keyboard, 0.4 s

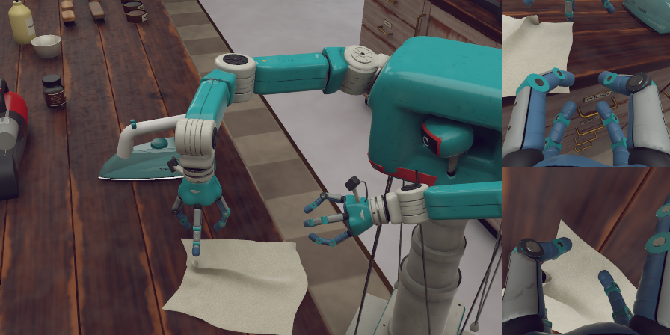R -98 774 920, 1 100 0, 100 -1 -5, 47, tips 0 -30 123, 93 0 112, 0 30 123, -93 0 112. L 132 784 939, -94 32 10, -18 -73 66, 40, tips 0 27 123, 27 0 123, 0 -27 123, -27 0 123. Camera 819, 0 57 82, 100 0 0

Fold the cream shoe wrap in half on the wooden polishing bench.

L> d6 f14 s23 k5 q5 l1
